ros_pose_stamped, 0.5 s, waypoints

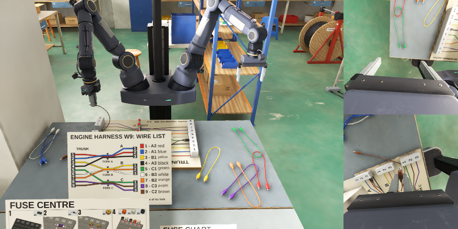R 332 -336 202, 0 0 -100, -96 28 0, 11. L 329 477 335, 0 0 -100, 0 -100 0, 110. Base. Camera 1552 61 878, -85 1 -52, 2 100 0
right_pose: {position: {x: 0.3316, y: -0.3356, z: 0.2019}, orientation: {x: -0.601, y: 0.799, z: -0.003, w: 0.000}}
right_gripper: {position: 0.0115}
left_pose: {position: {x: 0.3291, y: 0.4773, z: 0.3354}, orientation: {x: 1.000, y: 0.000, z: -0.001, w: 0.000}}
left_gripper: {position: 0.1100}
base: {forward: 0.0000, left: 0.0000, turn_left: 0.000}

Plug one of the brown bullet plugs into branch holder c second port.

right_pose: {position: {x: 0.2817, y: -0.2773, z: 0.0960}, orientation: {x: -0.701, y: 0.713, z: -0.002, w: 0.000}}
right_gripper: {position: 0.0005}
left_pose: {position: {x: 0.3288, y: 0.4775, z: 0.3354}, orientation: {x: 1.000, y: 0.000, z: -0.001, w: 0.000}}
base: {forward: -0.0001, left: 0.0000, turn_left: 0.000}
